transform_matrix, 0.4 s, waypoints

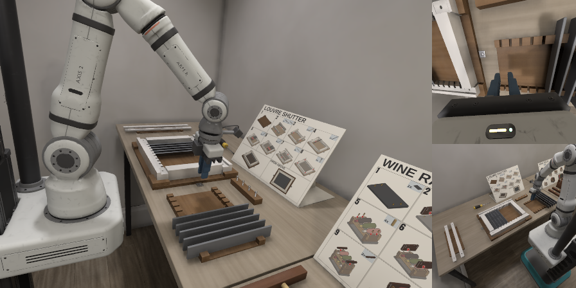R 414 -40 102, 0 22 -98, 4 -97 -22, 16. Base. Camera 126 -706 445, 41 85 -32, 91 -41 9
matrix: 0.999 0.044 0.001 0.414 0.043 -0.975 0.218 -0.040 0.010 -0.218 -0.976 0.102; gripper: 0.016
base: 0.000 0.000 0.000

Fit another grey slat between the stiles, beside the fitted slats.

matrix: 0.999 0.042 0.004 0.408 0.042 -0.999 0.024 -0.144 0.005 -0.024 -1.000 0.081
